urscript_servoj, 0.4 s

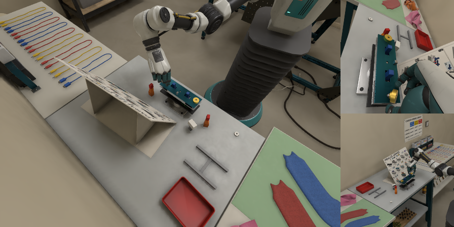R joints 72 30 48 51 -101 -59, 625 -421 113, -3 4 -100, 65 76 1, 22, tips 15 21 125, 15 73 126, 6 43 74, -10 40 66, -22 39 60. Torso joints 249. Base. Camera 1039 -203 630, -45 -20 -87, -44 90 2
servoj([1.2534, 0.5294, 0.8363, 0.8824, -1.7699, -1.0213])
rq_move(196)
set_thumb([0.015, 0.021, 0.125])
set_index([0.015, 0.073, 0.126])
set_middle([0.006, 0.043, 0.074])
set_ring([-0.010, 0.040, 0.066])
set_little([-0.022, 0.039, 0.060])
set_torso([0.249])
set_base([0.000, 0.000, 0.0000])

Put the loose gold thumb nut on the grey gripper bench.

servoj([1.2622, 0.5301, 0.8217, 0.8781, -1.7675, -1.0295])
rq_move(211)
set_thumb([0.015, 0.027, 0.125])
set_index([0.015, 0.068, 0.126])
set_middle([0.006, 0.043, 0.075])
set_little([-0.021, 0.039, 0.060])
set_base([0.000, 0.000, -0.0001])
